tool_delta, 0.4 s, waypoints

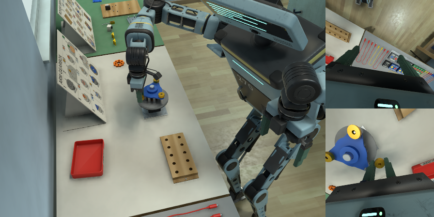R -126 935 1059, 0 100 0, -13 0 -99, 26. L 280 673 560, 0 100 0, 49 0 -87, 110. Base. Camera 1894, -2 69 73, 100 4 0

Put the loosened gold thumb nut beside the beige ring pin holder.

R529574568500500544475 L500500500500500500500 B500500500
